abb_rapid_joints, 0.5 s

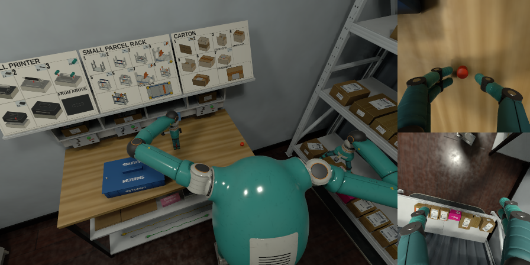R joints -42 64 66 130 -91 93 158, 199 -520 71, 0 0 -100, 87 50 0, 126, tips 0 -75 146, 12 74 147, -12 74 147. L joints 91 84 -70 101 -87 80 41, 506 345 30, -2 0 -100, 100 4 -2, 40, tips 0 29 145, 12 -27 146, -12 -28 146. Torso joints 387. Base. Camera -365 265 1084, 67 -5 -74, -11 -99 -3
T_ROB_R: MoveAbsJ [-42.1,63.9,66.2,129.9,-90.8,93.0,157.7], vmax, fine, tool0;
T_ROB_R: g_MoveTo 126.1;
T_ROB_R: Set_thumb [0.0,-74.9,145.6];
T_ROB_R: Set_index [11.5,73.7,146.7];
T_ROB_R: Set_middle [-11.5,73.7,146.7];
T_ROB_L: MoveAbsJ [90.9,83.6,-70.4,100.6,-87.0,80.2,41.0], vmax, fine, tool0;
T_ROB_L: g_MoveTo 39.6;
T_ROB_L: Set_thumb [0.0,29.2,144.9];
T_ROB_L: Set_index [11.5,-27.5,146.3];
T_ROB_L: Set_middle [-11.5,-27.6,146.5];
Set_torso [386.6];
Set_base [0.0,0.0,0.0];

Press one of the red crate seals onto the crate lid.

T_ROB_R: Set_index [11.5,73.6,146.8];
T_ROB_R: Set_middle [-11.5,73.6,146.8];
T_ROB_L: MoveAbsJ [89.9,83.2,-70.7,100.3,-87.8,79.0,40.9], vmax, fine, tool0;
T_ROB_L: Set_thumb [0.0,28.9,144.9];
T_ROB_L: Set_index [11.5,-27.9,146.3];
T_ROB_L: Set_middle [-11.5,-28.2,146.4];
